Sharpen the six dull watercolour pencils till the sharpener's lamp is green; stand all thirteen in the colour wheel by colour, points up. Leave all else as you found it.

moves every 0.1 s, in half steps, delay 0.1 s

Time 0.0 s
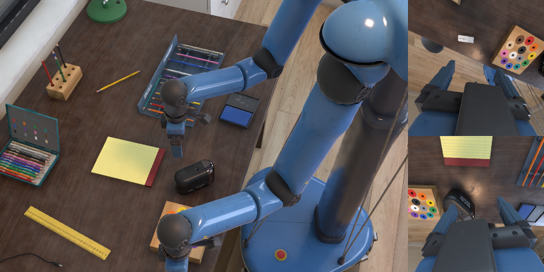C555 R476808456500600500506500600094e543763496 L480801353500600500506500600094e545766392

hold
B498496506
B492488520
B486476537
R506496504 B481468550
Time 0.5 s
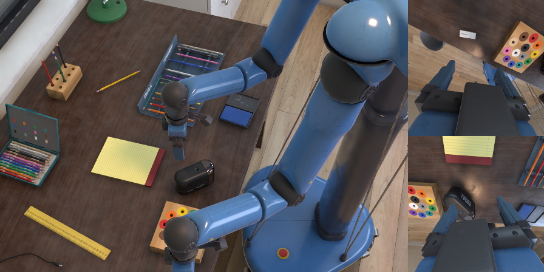C555 R479808453500600501500499600094e545763498 L489801350500600500500500600094e552766394

B479464556
B480465553
B484471544
B490482529
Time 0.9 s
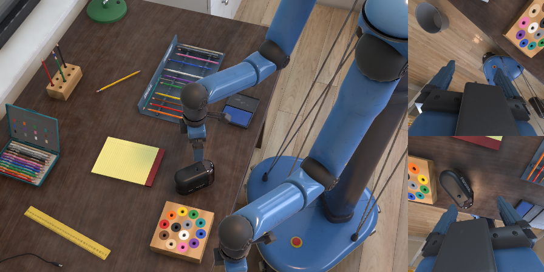C555 R491807452499600500484500599094e548763505 L518800352499600500485500599094e572766404

hold
hold
hold
hold
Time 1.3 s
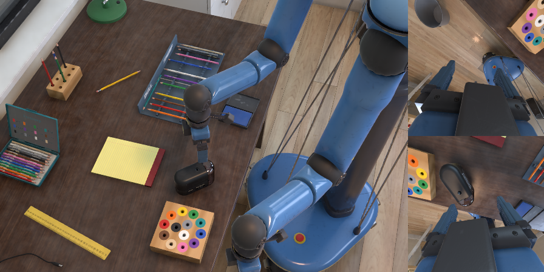C555 R491808450500600500482500598094e548763505 L519801351500600500483500598094e574766405

hold
hold
hold
hold
